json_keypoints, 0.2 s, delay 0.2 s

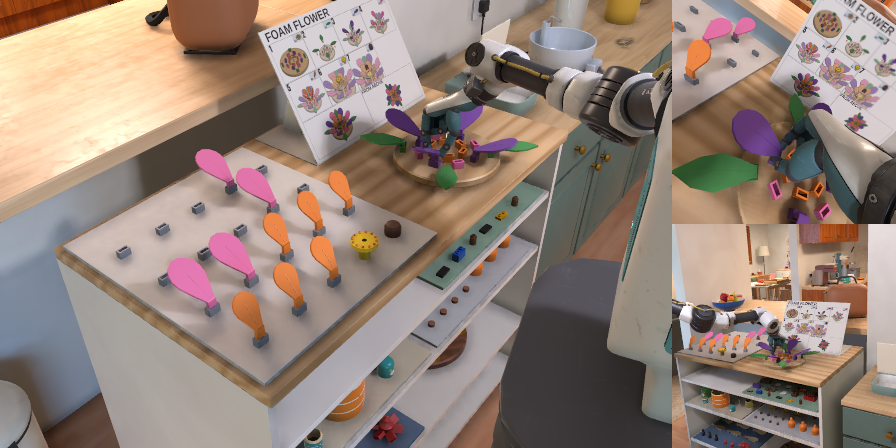R 440 -648 60, 5 18 -98, 99 -13 2, 5, tips 15 32 124, 16 59 126, 7 45 62, -10 43 56, -22 42 51. Base. Camera 109 551 774, 34 -73 -59, -91 -41 -2
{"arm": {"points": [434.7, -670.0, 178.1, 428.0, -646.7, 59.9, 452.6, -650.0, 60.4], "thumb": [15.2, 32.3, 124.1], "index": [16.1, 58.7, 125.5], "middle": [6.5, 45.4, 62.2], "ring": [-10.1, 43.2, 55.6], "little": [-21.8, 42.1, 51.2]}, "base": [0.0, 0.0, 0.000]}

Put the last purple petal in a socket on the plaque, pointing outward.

{"arm": {"points": [434.9, -662.7, 171.2, 429.8, -645.5, 52.1, 449.6, -648.2, 52.6], "thumb": [16.6, 40.8, 121.9], "index": [17.1, 50.9, 123.1], "middle": [6.5, 45.5, 62.2], "ring": [-10.3, 43.1, 55.7], "little": [-21.0, 41.7, 51.2]}}
